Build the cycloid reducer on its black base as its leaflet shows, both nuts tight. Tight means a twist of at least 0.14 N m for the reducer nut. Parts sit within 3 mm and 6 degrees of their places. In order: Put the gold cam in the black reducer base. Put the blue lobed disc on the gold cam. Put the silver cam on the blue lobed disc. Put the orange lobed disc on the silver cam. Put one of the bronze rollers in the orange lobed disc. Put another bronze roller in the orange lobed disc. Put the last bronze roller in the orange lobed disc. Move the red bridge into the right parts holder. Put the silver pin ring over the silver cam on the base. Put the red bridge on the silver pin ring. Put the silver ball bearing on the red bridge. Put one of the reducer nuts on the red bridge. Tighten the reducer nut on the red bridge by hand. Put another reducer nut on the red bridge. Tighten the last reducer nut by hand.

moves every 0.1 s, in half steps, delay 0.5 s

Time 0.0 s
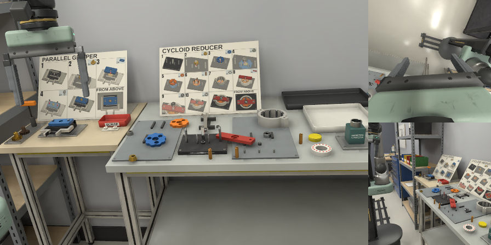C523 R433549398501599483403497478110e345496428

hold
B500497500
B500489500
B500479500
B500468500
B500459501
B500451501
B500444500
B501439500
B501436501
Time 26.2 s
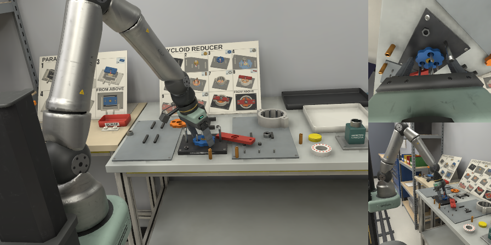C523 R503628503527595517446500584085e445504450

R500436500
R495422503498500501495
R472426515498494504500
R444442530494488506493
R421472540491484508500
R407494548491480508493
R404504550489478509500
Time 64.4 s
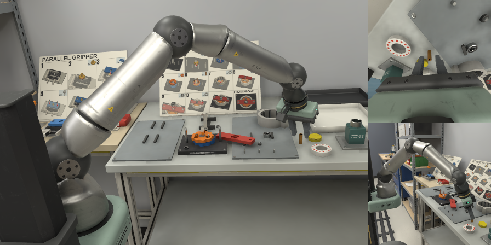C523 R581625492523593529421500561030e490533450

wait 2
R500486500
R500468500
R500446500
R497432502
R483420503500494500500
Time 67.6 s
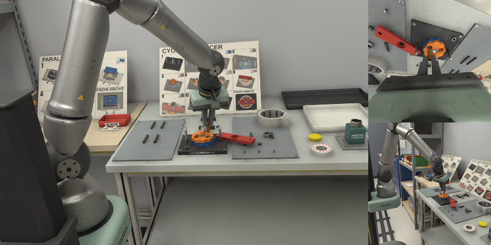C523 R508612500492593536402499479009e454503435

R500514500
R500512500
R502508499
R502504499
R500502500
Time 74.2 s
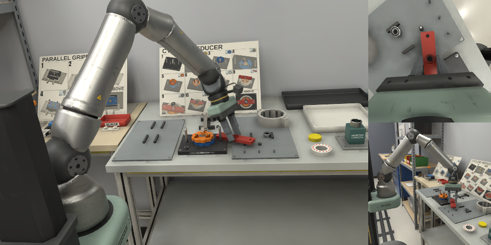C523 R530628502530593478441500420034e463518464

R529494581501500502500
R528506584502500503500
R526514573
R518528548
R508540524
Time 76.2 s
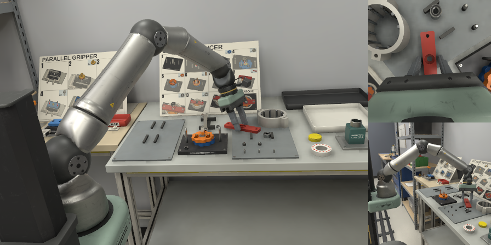C523 R540631528527594479440499420045e472536477

R518452506517548494505
R524472509524560492500
R528488506524564490506
R527498509524566490500
R525500510525566491507
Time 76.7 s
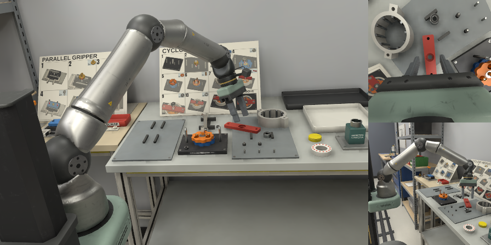C523 R540620528527594480437501422054e471532475

R527500509524564490500
R528502506524564490506
R527504509525566491500
R529500508525566491504
R529502508524564490500
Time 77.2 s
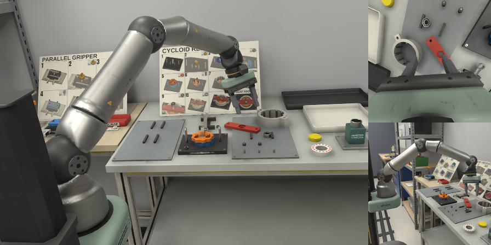C523 R546615530525596485408519466064e471533476

R528502506524564490505
R526500508524564490500
R527500509524566490504
R529502508524566490500
R529502505526564489507
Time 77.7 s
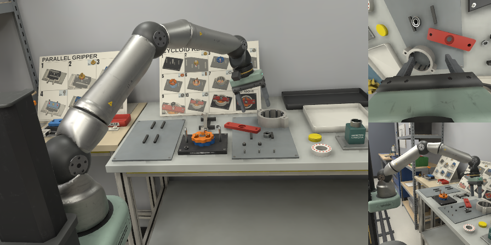C523 R554615532526596492410527533081e473537478

R528504506526564489500
R528504506525564491514
R525508506523558491500
R522508505518550491500
R512506504511528495500
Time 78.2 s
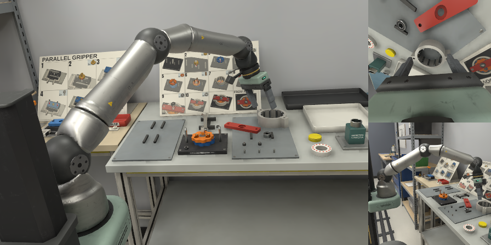C523 R562615534533594496456519588097e473542481

hold
hold
R498500501500500500500
hold
R500502500
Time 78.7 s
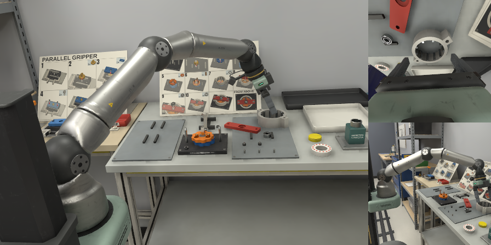C523 R569617536539592496509501600110e474548485

R500518500
R499534498
R498540501
R498534501
R500526500
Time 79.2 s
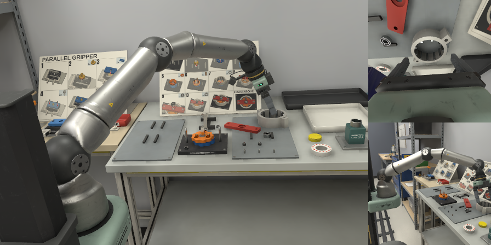C523 R569617536539592496510500599110e474549485

R500514500
R500506500
R500502500
hold
hold
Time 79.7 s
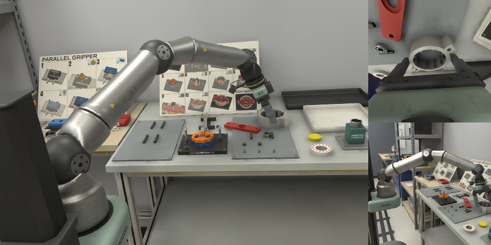C523 R569625536539592496510500599110e474551487

R500500500500500500460
R500500500500500500460
R500500500500500500460
R500500500500500500490
R500500500500500500490
R500500500500500500490
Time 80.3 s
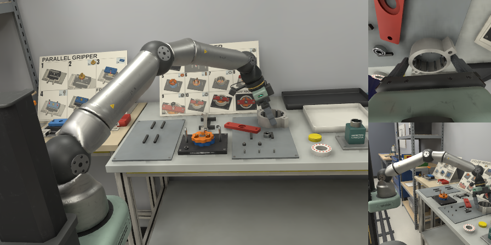C523 R569627536539592496510500599110e474552487

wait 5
R500486500
R500470500
R500448500
R497430499
R486416492502496499500
R468416482500488500500
R443438472500478500500
R422468461500472500500
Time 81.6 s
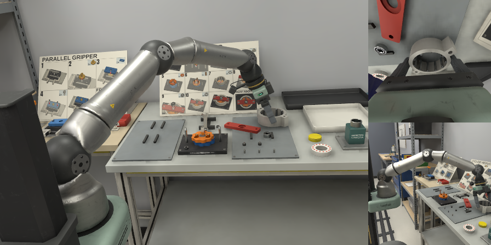C523 R569625536538592496510500599101e474551486

R410488454500468500500
R409494453500466500500
R410496454498466501500
R409496455498468501500
R410498454500468500500
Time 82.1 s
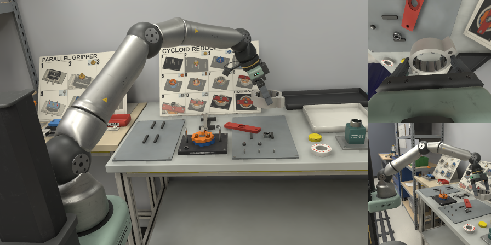C523 R562606532539592500501500600101e466535480

R409498453500468500500
R409496453498468501500
R410496457498466501500
R417498457500468500500
R425500462500474500500
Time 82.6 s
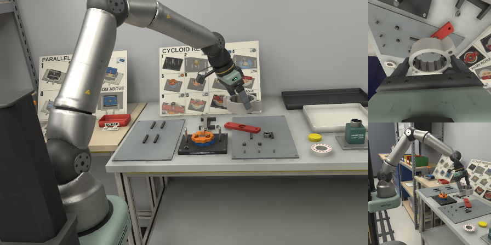C523 R539605521537592511472500596101e450512463

R445512473500482500500
R469522484498488501500
R486522492
R496512498
R500504500
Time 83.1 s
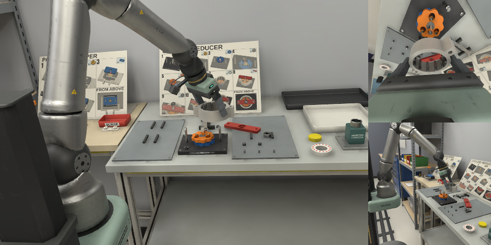C523 R512605507532592524440500580101e438500442

hold
R500496500502500499500
hold
hold
R500502500
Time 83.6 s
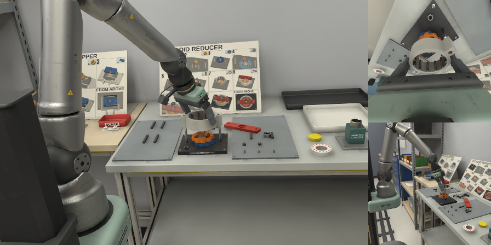C523 R503609503529592526432500574101e436499438

R501508497
R501508497
R499506498
hold
R500500500
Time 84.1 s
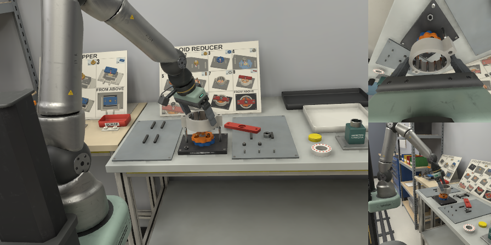C523 R503610503529592526432500574101e436499438

hold
hold
R499510498
R499524498
R500528500
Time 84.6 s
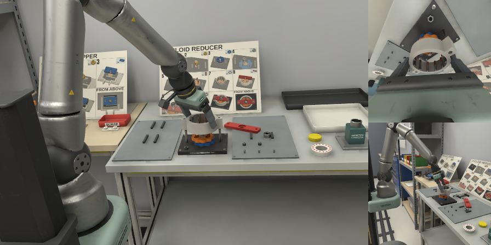C523 R503612503529592526433500574101e437500440

R499522498
R499514498
R500508500
hold
hold
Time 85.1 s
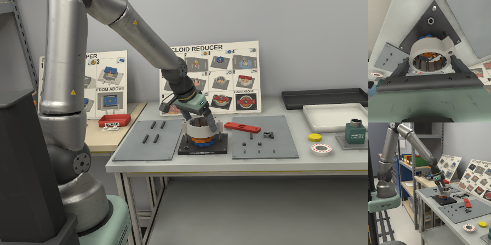C523 R503616503529592526432500574101e438500441

hold
hold
R499506498
R499514498
R500518500
R500516500
